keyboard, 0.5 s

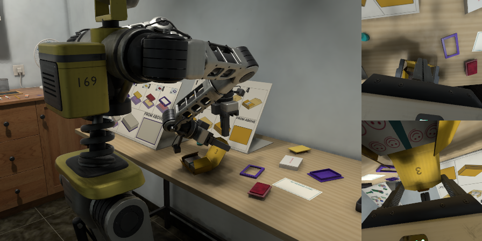R 134 379 1049, 79 50 35, -40 0 92, 95. L 157 344 1060, 7 100 3, 40 0 -92, 1. Base. Camera 461, 0 27 96, 100 1 0

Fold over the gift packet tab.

R> x3 L> a7 f5 s3 i1 l1 z5
